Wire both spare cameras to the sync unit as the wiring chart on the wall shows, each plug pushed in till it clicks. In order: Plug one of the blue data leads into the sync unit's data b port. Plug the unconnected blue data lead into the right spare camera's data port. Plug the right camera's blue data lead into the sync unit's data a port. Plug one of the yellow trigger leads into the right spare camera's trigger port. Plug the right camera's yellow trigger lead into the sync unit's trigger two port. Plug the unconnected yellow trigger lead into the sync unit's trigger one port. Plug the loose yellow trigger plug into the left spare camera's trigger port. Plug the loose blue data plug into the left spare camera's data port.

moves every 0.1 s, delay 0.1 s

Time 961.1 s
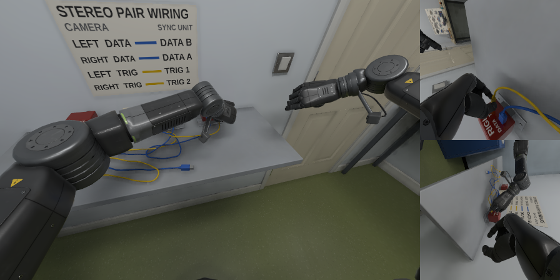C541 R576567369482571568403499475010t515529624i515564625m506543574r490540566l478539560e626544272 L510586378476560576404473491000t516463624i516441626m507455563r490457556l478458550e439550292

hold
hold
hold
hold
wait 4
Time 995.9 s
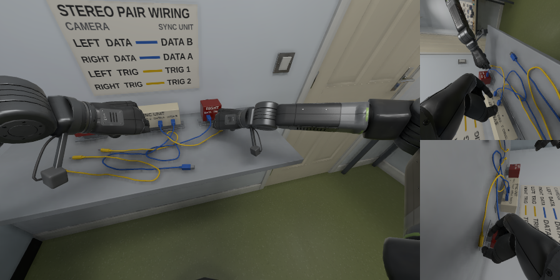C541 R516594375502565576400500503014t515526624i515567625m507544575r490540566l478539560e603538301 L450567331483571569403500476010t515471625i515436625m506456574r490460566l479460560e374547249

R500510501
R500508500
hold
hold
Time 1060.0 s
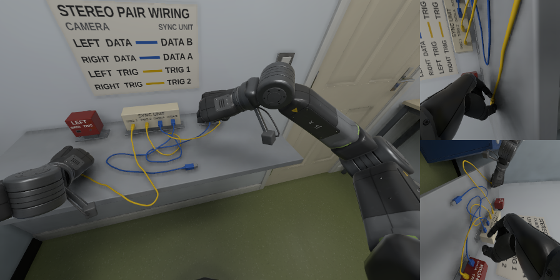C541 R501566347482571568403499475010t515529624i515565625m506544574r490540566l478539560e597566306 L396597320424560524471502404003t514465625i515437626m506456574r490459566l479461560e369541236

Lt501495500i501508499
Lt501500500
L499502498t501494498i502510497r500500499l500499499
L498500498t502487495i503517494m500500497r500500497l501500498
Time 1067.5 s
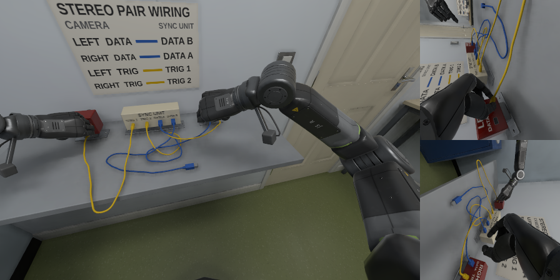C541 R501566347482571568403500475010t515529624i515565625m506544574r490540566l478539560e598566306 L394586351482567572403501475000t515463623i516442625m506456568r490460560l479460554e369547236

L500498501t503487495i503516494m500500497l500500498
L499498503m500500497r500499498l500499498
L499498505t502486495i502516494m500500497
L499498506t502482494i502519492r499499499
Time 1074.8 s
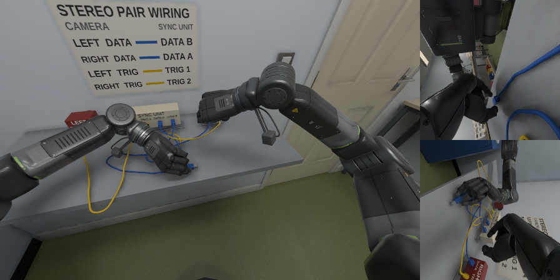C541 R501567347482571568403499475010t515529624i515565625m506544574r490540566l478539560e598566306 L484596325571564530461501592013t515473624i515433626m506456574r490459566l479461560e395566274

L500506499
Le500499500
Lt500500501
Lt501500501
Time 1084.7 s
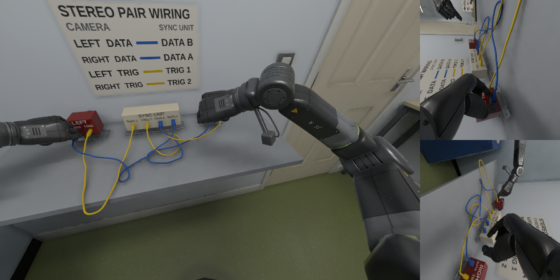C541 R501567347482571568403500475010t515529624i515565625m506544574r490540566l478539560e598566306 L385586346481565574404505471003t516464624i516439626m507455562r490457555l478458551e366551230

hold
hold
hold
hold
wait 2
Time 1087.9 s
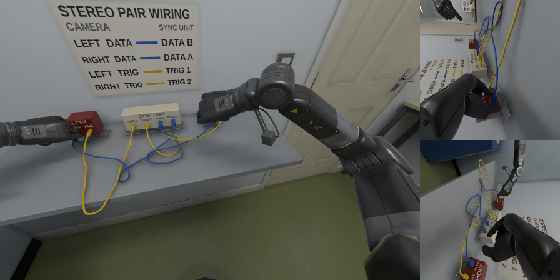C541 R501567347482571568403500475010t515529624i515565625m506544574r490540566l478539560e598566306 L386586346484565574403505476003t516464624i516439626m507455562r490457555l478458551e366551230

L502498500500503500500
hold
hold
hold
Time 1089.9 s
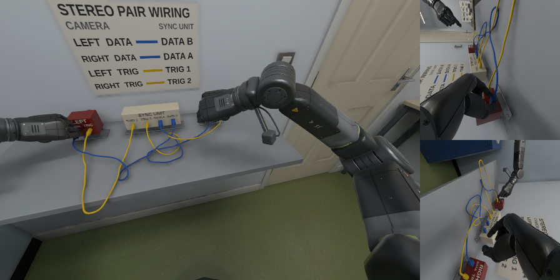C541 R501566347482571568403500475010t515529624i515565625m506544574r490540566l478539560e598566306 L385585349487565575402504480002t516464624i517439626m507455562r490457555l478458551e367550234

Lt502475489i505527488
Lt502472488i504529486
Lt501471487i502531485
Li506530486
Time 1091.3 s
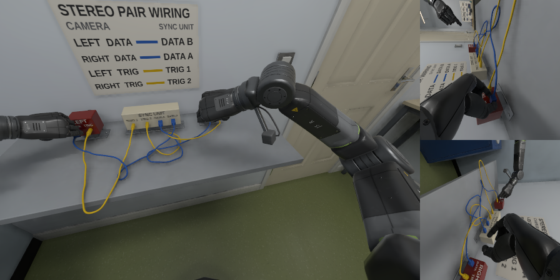C541 R501566347482571568403500475010t515529624i515565625m506544574r490540566l478539560e598566307 L384586351488566575402504481001t517463624i516440626m507455562r490457555l478458551e368551237

L497498509t501467484i507535481
L497498508
L497498508
hold
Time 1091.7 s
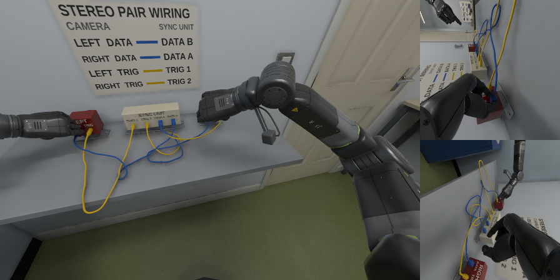C541 R501566347482571568403500475010t515529624i515565625m506544574r490540566l478539560e598566307 L384586352488566574402504481001t517464624i516440626m507455562r490457555l478458551e368551238

L498498506t502466483
L500499502
L501499500
hold
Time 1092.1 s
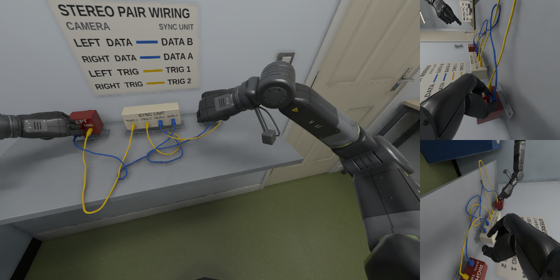C541 R501566347482571568403500475010t515529624i515565625m506544574r490540566l478539560e598566306 L384586351487565575402504481002t517464624i516440626m507455562r490457555l478458551e368551236

hold
hold
R509498499 Lt502474489i505527488
R518497499 L501497502t500491497i501510497
R533494499 L501495501t500501500i500499500
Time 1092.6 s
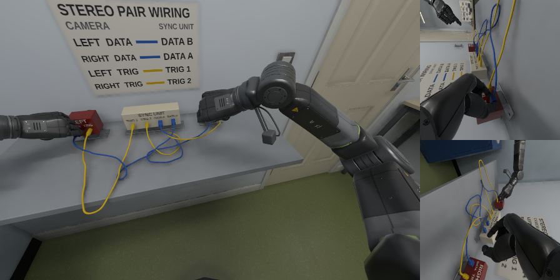C541 R503566347482571568403500475010t515529624i515565625m506544574r490540566l478539560e600566305 L384586351488565575402504481002t517464624i515440626m507455562r490457555l478458551e368551236

R545492499 L501492499t500501500i500499500
R553490499 L503486493t500501500i500498500e498493493
R555488499e537490465 L505481485t499502500i500499500e497489486
R554488499 L505476473499499500500t499506499i499495499m500500502r500501501l500501501
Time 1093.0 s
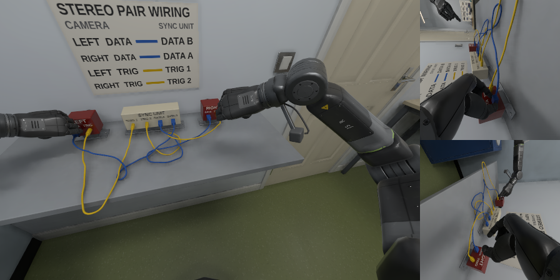C541 R520563346482571568403499475010t515529624i515565625m506544574r490540566l478539560e614564293 L385582349487565575402503480005t517467625i515437626m507455562r490457555l478458551e367548233

R551487499 L502473464498498500500t499506500i500497500m500503504r500503503
R539493499 L499475456497498500500t499504500i500498500m500501505r500501505l501502505
R526495500 L496476452497499500500t499501500m500501508r500501504l501501504
R513498501 L496475448497499500500r500501507l501501506
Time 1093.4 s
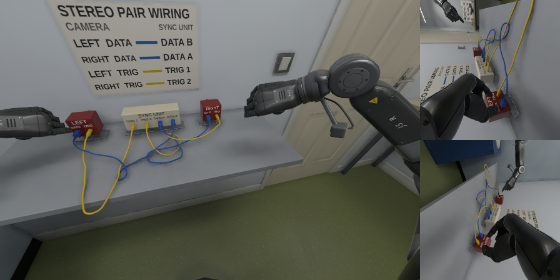C541 R538560347482571568403499475010t515529624i515565625m506544574r490540566l478539560e622561282 L385572333485567573403503478012t516472624i515434626m507457568r490459560l478460555e364547219

L498475446497499501500t499500500m499500505r500501505
L498475447497498501500r500500504l501501503
L497476452497498500500m500500502r500500502l500500502
L497481464497499500500l500500501
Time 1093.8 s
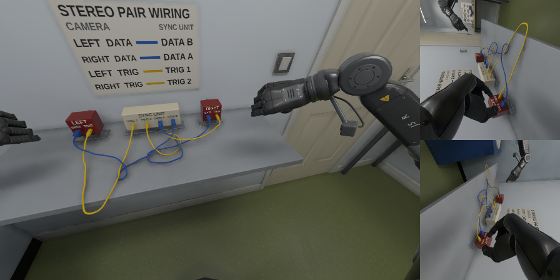C541 R539559347482571568403499475010t515529624i515565625m506544574r490540566l478539560e623561282 L384564315483569570403501476012t515472624i515434626m506457573r490460565l479461559e364550203

R500499500 L498486476
L499493489
L500497497499500500500
L501499500
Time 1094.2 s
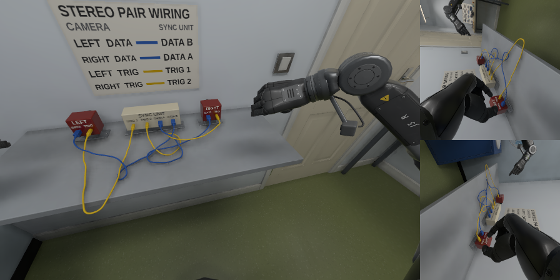C541 R539559347482571568403500475010t515529624i515565625m506544574r490540566l478539560e623561282 L383560306483570569403500475012t515472624i515434626m507457574r490460566l479461559e365551199

hold
hold
hold
hold
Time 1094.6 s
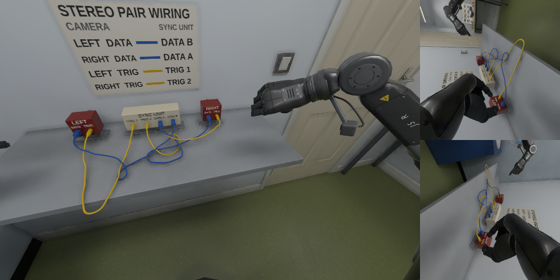C541 R539559347482571568403500475010t515529624i515565625m506544574r490540566l478539560e623561282 L383559306483571569403500475012t515472624i515434626m507457574r490460566l479461559e365551199

R501500500 L500500500
hold
hold
hold
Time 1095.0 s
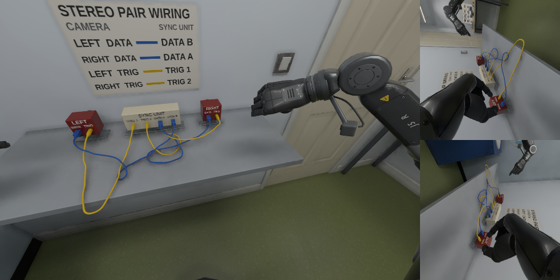C541 R539559347482571568403499475010t515529624i515565625m506544574r490540566l478539560e623561282 L383560306483571569403500475012t515472624i515434626m507457574r490460566l479461559e365551199

hold
hold
hold
hold
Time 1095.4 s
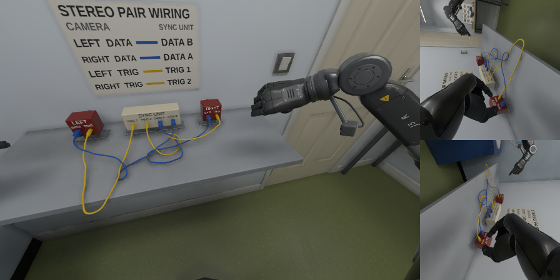C541 R539559347482571568403499475010t515529624i515565625m506544574r490540566l478539560e623561282 L383560306483571569403500475012t515472624i515434626m507457574r490460566l479461559e365551199

done
